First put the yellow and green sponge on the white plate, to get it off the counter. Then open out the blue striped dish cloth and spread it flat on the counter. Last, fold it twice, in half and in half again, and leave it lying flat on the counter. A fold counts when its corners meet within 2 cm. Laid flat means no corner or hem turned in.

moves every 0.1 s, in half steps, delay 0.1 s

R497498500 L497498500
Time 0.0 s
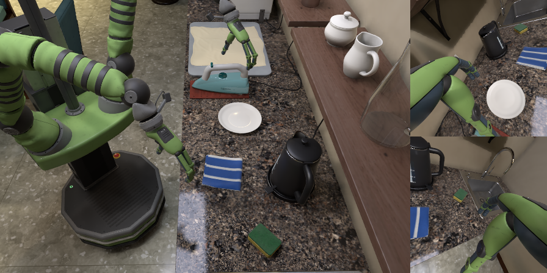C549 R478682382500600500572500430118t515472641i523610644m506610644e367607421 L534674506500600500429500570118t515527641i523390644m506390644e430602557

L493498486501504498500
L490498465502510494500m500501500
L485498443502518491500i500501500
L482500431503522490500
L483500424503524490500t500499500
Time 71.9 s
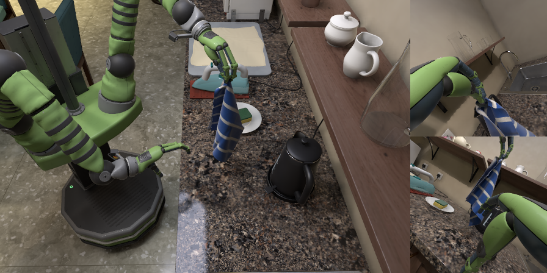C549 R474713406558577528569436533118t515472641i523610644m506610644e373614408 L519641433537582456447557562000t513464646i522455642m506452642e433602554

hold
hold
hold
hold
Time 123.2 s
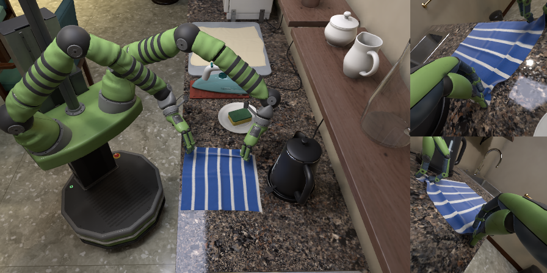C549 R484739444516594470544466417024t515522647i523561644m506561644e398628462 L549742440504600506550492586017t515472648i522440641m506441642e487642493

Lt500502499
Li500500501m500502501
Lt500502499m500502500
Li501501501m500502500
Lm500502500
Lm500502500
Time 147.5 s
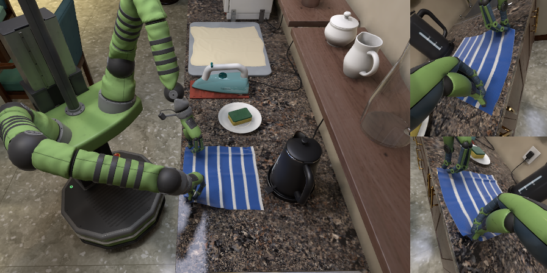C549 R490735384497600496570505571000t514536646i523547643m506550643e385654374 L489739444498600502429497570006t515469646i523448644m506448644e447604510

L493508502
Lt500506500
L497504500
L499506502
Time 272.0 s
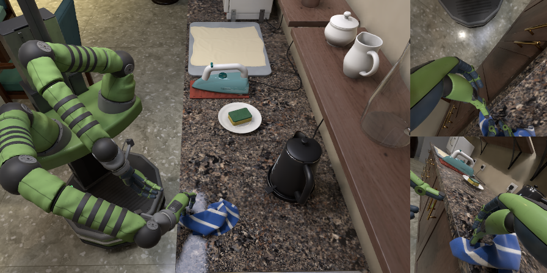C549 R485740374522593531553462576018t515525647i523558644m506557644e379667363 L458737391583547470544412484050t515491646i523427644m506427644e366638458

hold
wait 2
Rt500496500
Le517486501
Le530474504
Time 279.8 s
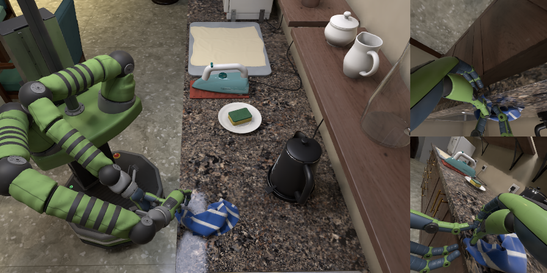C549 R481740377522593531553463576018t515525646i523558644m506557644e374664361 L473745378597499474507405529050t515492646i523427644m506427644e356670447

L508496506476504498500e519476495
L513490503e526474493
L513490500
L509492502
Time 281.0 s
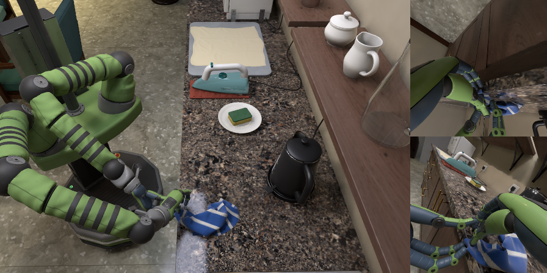C549 R481740377522593531553463576018t515524647i523558644m506557644e373664361 L474742379596495472507410543050t515492646i523426644m506427644e359664447

L500486503i499502499
L500488503
hold
L500494503i500500501m501501499
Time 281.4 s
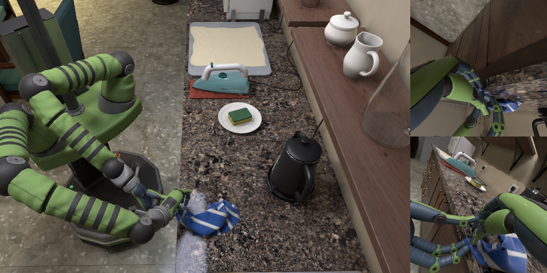C549 R481740377522593530553463576018t515524647i523558644m506557644e373664361 L474740379596494472507410543050t515492646i523428643m506426644e359663448

Li501499501
hold
Lm500503499
hold
L500496503i500499500
L502494504m499504499
L502490504
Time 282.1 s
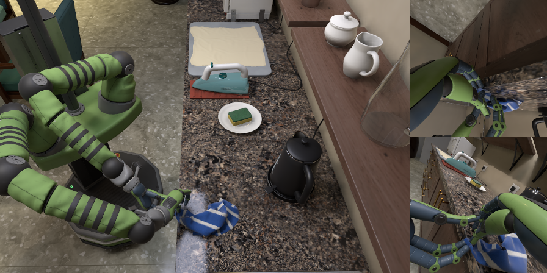C549 R481740377522593531553463576018t515524647i523558644m506557644e373664361 L474739379596494472507410543050t515492646i523427644m507425644e359663448

L502488504
L502488504m500504499
L503488505
L503486505m500499501
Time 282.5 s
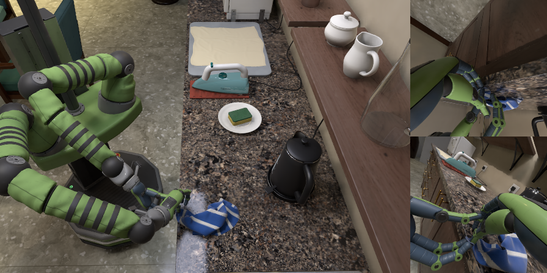C549 R481740377522593531553463576018t515525647i523558644m506557644e373664361 L474738379596494472507410543049t515492646i523426644m506429643e359662449

Rt500497500 L503486505m500498501
L505486504i500502500
L505486504i500504499
L505488504i499505499
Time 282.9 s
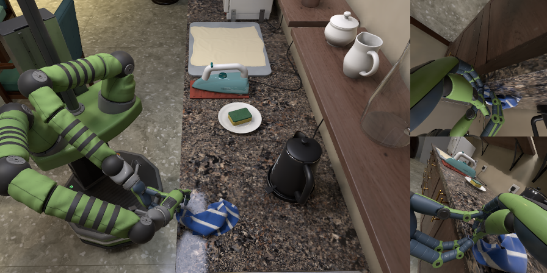C549 R481740377522593531553462576018t515525647i523558644m506557644e373664361 L475736379596495472507410543051t515492646i524423644m506427644e359660449

R499502502 L505488504i499506499
L505490504i499508499
Rt501495500 Li499509499
Li499510498
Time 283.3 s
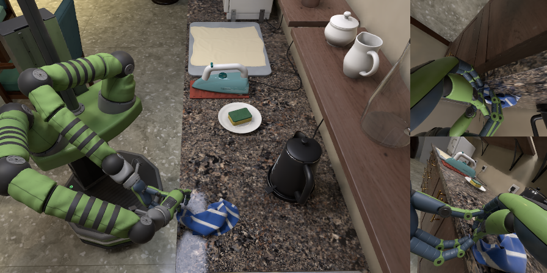C549 R481740377522593531553462576017t514526647i523558644m506557644e373664361 L475735380596495472508410543052t515491646i524422644m506427644e360659449

Rt501494499 Li498510498m501500500
Li498510498
hold
L502496504
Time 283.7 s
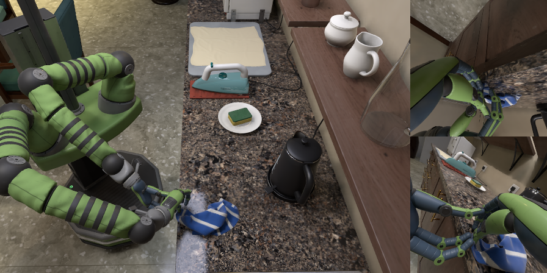C549 R481740377522593531553462576017t514525646i523558644m506557644e373664361 L475735380596495472507410543048t515491646i522432642m506425644e360658449

Rt502494500 Li500500501
Li500498501
Li501497501m500503499
Li501497501
L499504502i501496501m500504499
L493510502500498500500i501496501
L492518501i501495501
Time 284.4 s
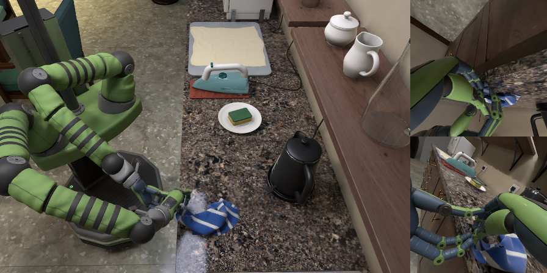C549 R481740377522593531553462576019t514524647i523558644m506557644e373664361 L475735380596494472507410543048t515491646i523430643m506426643e360658450

L492520501502500501500i500497500m499503500
R499496502 L493522502504502501500
R502490501t501496499 L496520502507504504500i500501500m500500501
R503482503 L497520503509504502500t500499500m500499501
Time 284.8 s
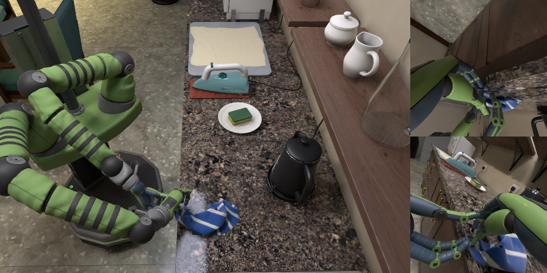C549 R481740377522593531553463576020t516522647i523558644m506557644e373664361 L474738380596495472508410542048t515491646i523427644m506430643e359661449

R506478502t500498499 L499518504509504505500t499500500
R509476502t499501500 L500516503507504504500t499499500i500501500
R510478500t498501500 L500512503507502504500
R514482499t498501500 L500508503t500499500
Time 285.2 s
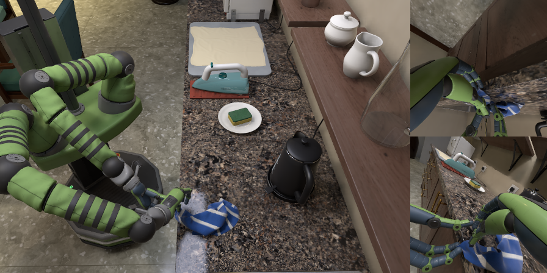C549 R482737377522593531553463576020t516523647i523558644m506557644e373663362 L474741380595499470510408537048t515491646i523428644m506429644e361659448

R517484496t499501500 L500504503504500501500i500501500m500501500
R521486494 L500502500508502499500t500499500m501500500
R522488495 L500504500513502497500m500501500
R525492495 L500504497518502497500t500499500i500501500
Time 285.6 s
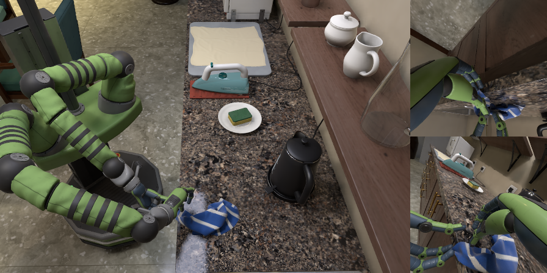C549 R484735376522593531553462576019t515524647i523558644m506557644e376664363 L474743379595500469511407534046t515490646i523429644m506429644e362660448

R524494493 L498504496519502495500
R518496497 L498504496519502495500t500499500i500501500
L500504497521504494500
L500506497522504495500t500496500i499503499m500502499
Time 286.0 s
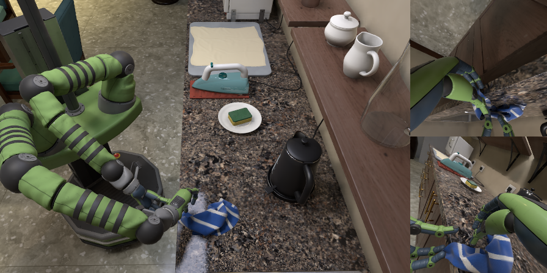C549 R488734375521593531553462576019t515524647i523558644m506557644e379666364 L473744378595501468509403524044t515489646i523430644m506430644e359664447

L501504496522504495500t500499500i500501500m500501500
L501506496521502497500t500496501i500503500m500502500
L501504496519502495500t500501500i500500501
L500504500
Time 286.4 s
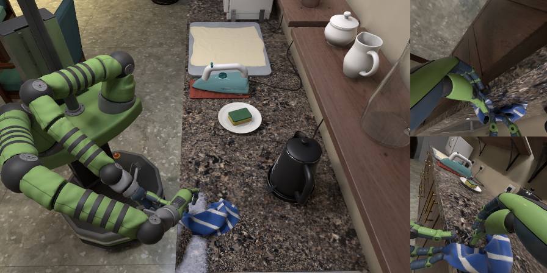C549 R488734375522593531553463576019t515524647i523558644m506557644e380666364 L473745377594503467507401512039t515485647i523432644m506431644e358668447

L500500500i500499500
L499500502503500500500m500499500
hold
hold
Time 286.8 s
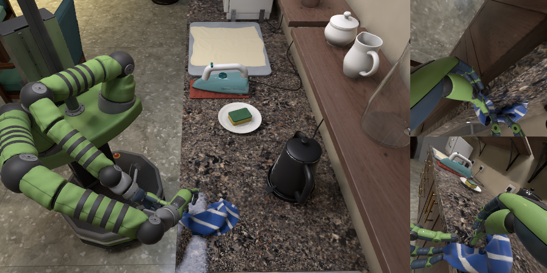C549 R488734375522593531553463576019t515524647i523558644m506557644e380666364 L473745377594503466506400507040t515487646i523431644m506432644e357671446

L500498503
R500494500m500501500
R500484497
R501480496
hold
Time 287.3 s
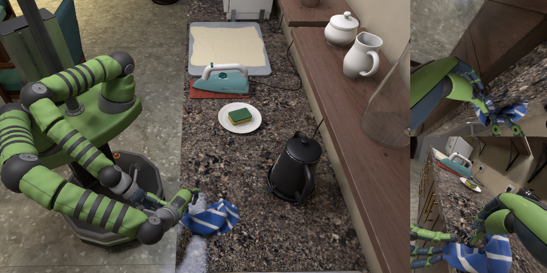C549 R488733374522593531553463576019t515524647i523558644m506558644e380666364 L473745377594503466506400507041t515487646i523431644m506431644e357671446

R500490500
R500494500t500499500i500501500 Le508492496
R499486494 L501498498503498500500
R499476489i500502500m500501500 L503498497504496501500
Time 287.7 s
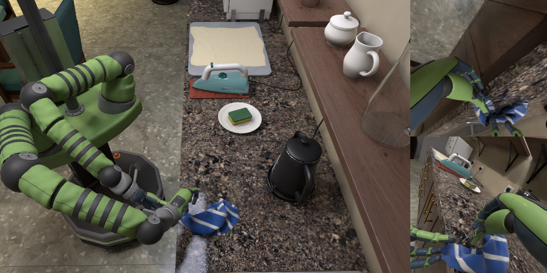C549 R488731373522593531553462576020t515524647i523558644m506558644e380665365 L473745377594503466506400507041t515487646i523431644m506431644e357671446

R498468483t500499500i500501500 L504498493507494501500
R498466480500502500500t500498500i500502500m500502500 L504498493507492501500e510514490
R498464475501508498500i500501500 L505498491509492502500
R497466472503514500500t500498500i500502500m500502500 L505496491507492501500
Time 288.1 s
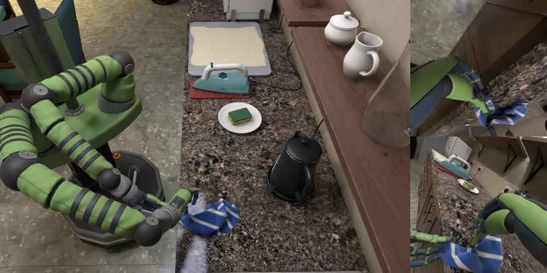C549 R488727370522593530553462576023t515522647i523560644m506560644e380664365 L474746376595505470506400503041t515487646i523431644m506431644e358672445

R496466471504516498500 L505496491507492501500
R494468469503518497500t500498500i500502500m500502500 L504496493508494499500
R495470468503518497500 L504498495506496499500
R495472468503518497500t500498500i500502500m500502500
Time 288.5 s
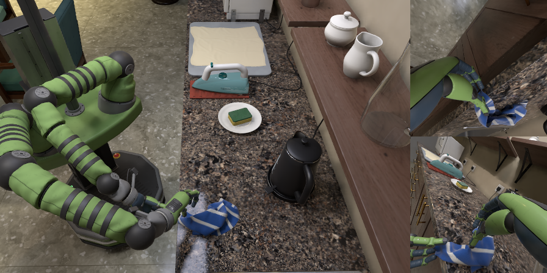C549 R488722365525592530559461570027t515521647i523562644m506562644e377662364 L474745374596507474507400499041t515487646i523431644m506431644e360674444

R497476466503516497500i500501500 L504496501t500496500i500503499m500502499
R494480466503514497500t500498500i500501500 Lt500491501i499505499m500503499
R495484468503514497500 L503492503t500487501i499508498m500504499
R496486473501512498500 L503492503500502500500t500491501m500504500
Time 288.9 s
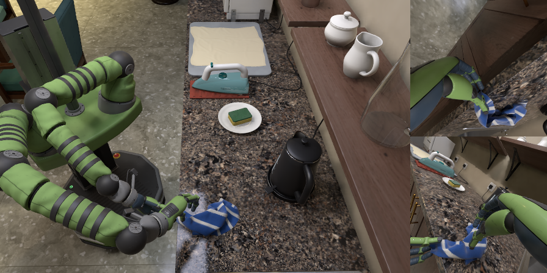C549 R487718359529591529564459564030t514519647i523563644m506563644e373660362 L475745374596507474507400498032t515481647i523434643m506433643e360675444

R498488483 L502490504t501490500i500507499m500505499
R499492492500504500500 L500492503t500495500m500504500e497504500
R498496499 L500492503500502500500t500496500i500504500m500504500
R499498502 L500492503498504499500t500501500i500502501
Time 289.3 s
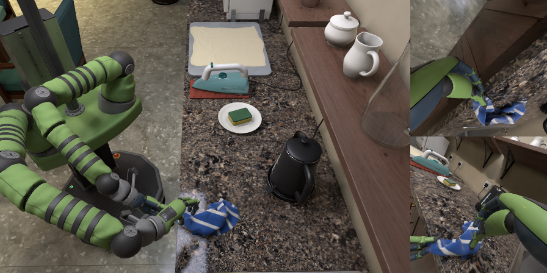C549 R487717356531591529567458561031t514518647i523564644m506563644e371660362 L475744374596507474507400498015t515471647i522442642m506439642e360673444

L502494504498508499500m500503500
L502494507498514499500t500500499i500502500
L502494507500518497500t500497500i500503500m500503500e503472505
L502494507500520497500t500494499i500504499e505468507
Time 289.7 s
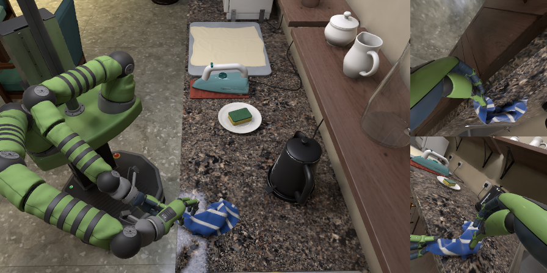C549 R487717356531591529567458561031t514518647i523564644m506563644e371660362 L475744374595506469506400498013t515471647i522444642m506442643e360672444

L501496508500522497500t500492499i500505499m500504499e509466505
L501496508498522499500t500491499i500506499m500504499e515460504
L501496508498518499500t500491499i499507499m500506499e515464504
L498498509498514499500t500496500i500504500m500504500e513474503
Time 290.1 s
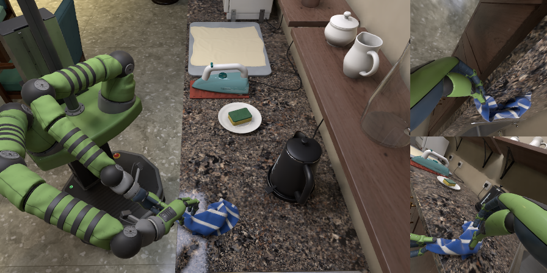C549 R487717356531591529567458561031t514518647i523564644m506563644e371659362 L475743374591505458505400498002t515464646i523449642m506446642e361667446

L499498507500510497500t500499500i500502501m500503501e512482502
L498500506500508497500i500502500m500503500
L499500504500508497500t500498500
L499500504498508499500t500497499i500503499m500503499
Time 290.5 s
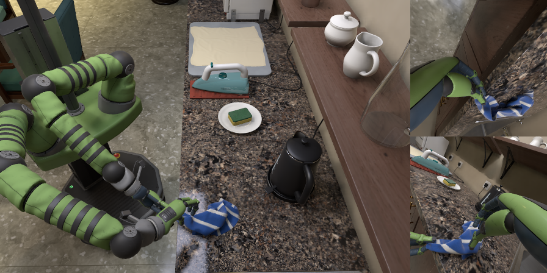C549 R487717356531591529567458561031t514518647i523564644m506563644e371660362 L474743375588504453503400498001t515465646i523450643m506448643e362663446

L499500504
hold
Lt501495500i499503500m500503500
Lm500504499
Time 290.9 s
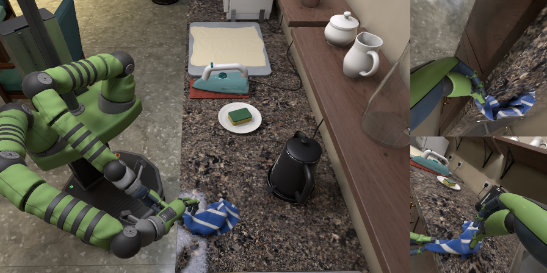C549 R487717356531591529567458561031t514518647i523564644m506563644e371660362 L474743375587503450503400498001t515466646i523451643m506449644e364660446

Lt501494500
Li500504499
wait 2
L504490501502500504500
L506482499505500509500
L508474499507498514500
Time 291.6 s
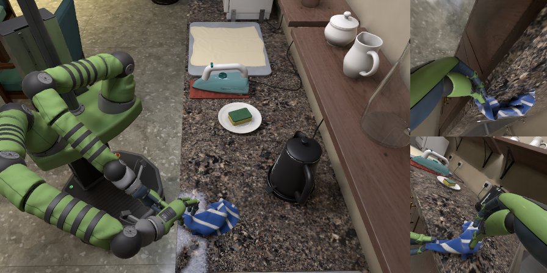C549 R487717356531591529567458561031t514518647i523564644m506563644e371660362 L474743375587504450504400498000t515466646i524452644m506450644e364660446

L508468499510498516500e535454505
L511466499509498518500e533456504
L513462497510498519500e535456505
L514460499510498519500
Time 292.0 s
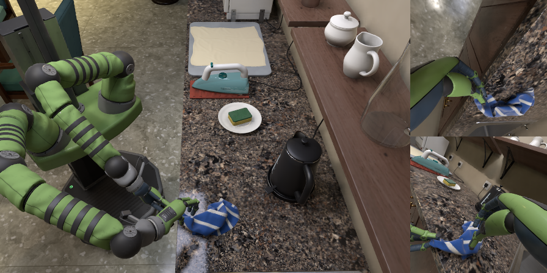C549 R487717356531591529567458561031t514518647i523564644m506563644e371660362 L476739374586514452512401493000t515466646i524452644m506450644e369652447

L516458500510498519500
L517454501512498520500
L517452504511498522500
L517450504512498523500
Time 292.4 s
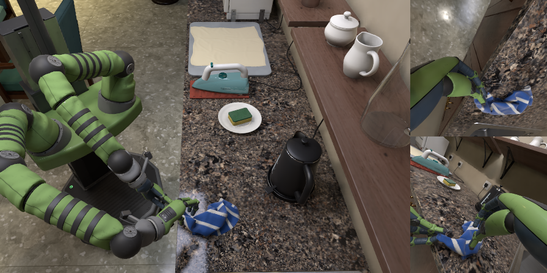C549 R487717356531591529567458561031t514518647i523564644m506563644e371659362 L478733374585526454523404487000t515466646i524452644m506450644e375645448

L519448505512498523500e543466507
L519446505512496523500e539478503
L521446507511494525500e537482502
L519444508511492525500e543480502
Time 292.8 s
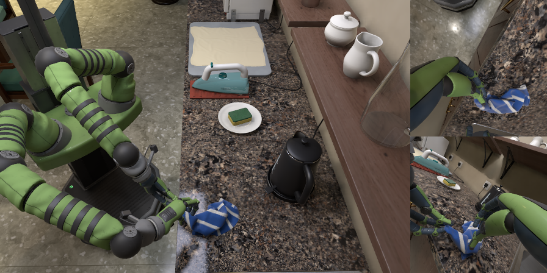C549 R487717356531591529567458561031t514518647i523564644m506563644e371659362 L480726374581540457535408481000t515466646i524452644m506450644e382639450

L522442511511492525500
L524438512511492525500
L529434516511490525500
L527432517510490526500
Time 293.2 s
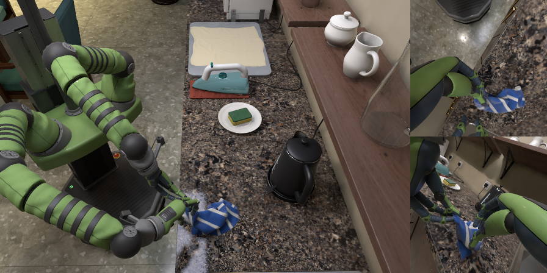C549 R487717356531591529567458561031t514518647i523564644m506563644e371659362 L484718376577553464548415477000t515466646i524452644m506450644e389635451

L530428520510488526500
L531426523510490526500
R499498504500502500500 L531426523510490526500t500492500i498505498m500504499
R496498505504508501500 L531426523511490527500t500491499m500504498
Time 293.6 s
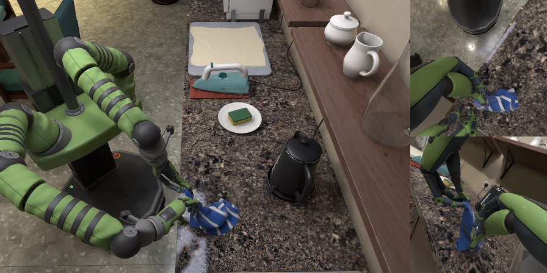C549 R487717356531591529567458561031t514518647i523564644m506563644e371659362 L488708379570565471561424476000t515465646i524452644m506450644e399631452

R492496506510514500500 L533426522511488527500t500494499i499504498
R490496510513522500500 L533426522510486526500m500503498
R488494511516526500500 L532426524508484525500t501492500i499505498m500504499
R486494514517528501500 L527428527506482521500t501490499i499506497m500505498
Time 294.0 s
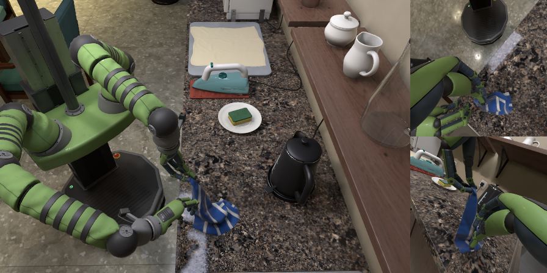C549 R486717357533589530572455553031t514518647i523564644m506563644e368658361 L492697382561577480573436476000t515465646i523452644m506450644e411630452

R483492514519530502500 L524426530503478518500t501492500i499505498
R483494514519532502500 L521426531502476517500t501494499m500503498
R483494514519534502500 L520426532502474517500
R484494516520534501500 L517428532502476517500
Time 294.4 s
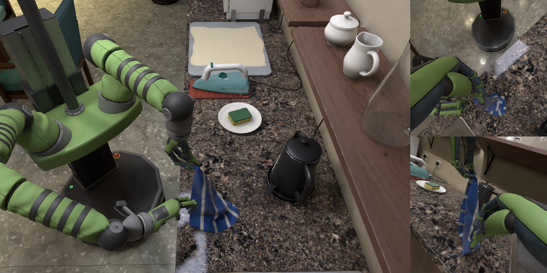C549 R484716359538587533580452536031t514518647i523564644m506563644e360654359 L496686387554583488582444484000t515465646i523452644m506451644e421629454

R484492516523536501500 L515428536502476517500m500503499
R482492516523536501500 L512428539502476517500
R482490516524538502500 L512430539502476517500
R480492518524538502500 L512434539502476517500t500492499i499506498m500504498
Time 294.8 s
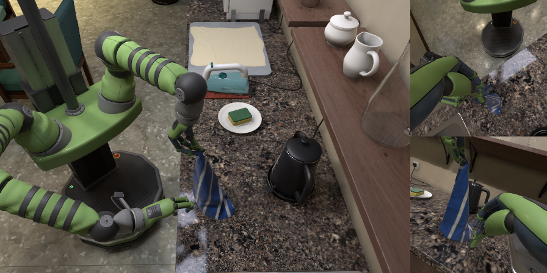C549 R482715361544583535585449514031t514518647i523564644m506563644e351651358 L498675392547588496588452495000t515465646i523451644m506451644e429629456

R480492518524540502500 L514436537502478517500t500493499i499505498
R480494518524540502500 L512440536500478516500
R480494518524540502500 L512444536499478514500t500492500i498506498
R480494518524540502500 L511448537498476512500t500493500
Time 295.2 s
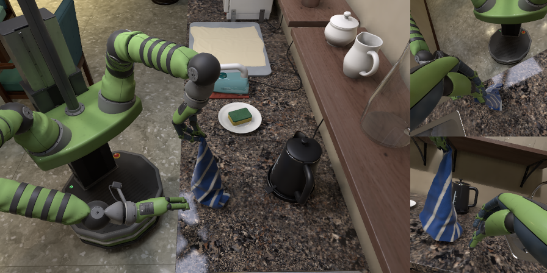C549 R479714363551578536586450488031t514518647i523564644m506564644e342651356 L499665398539592502592460506000t515465646i524452644m507451644e438629459

R479494519524540502500 L511450537498476512500
R479494519523538503500 L509454536498478512500i499505498e546492533
R479494519523538503500e451604462 L509456536498478512500e549488541
R482492519523538503500e463608467 L508458538497480510500e546482548
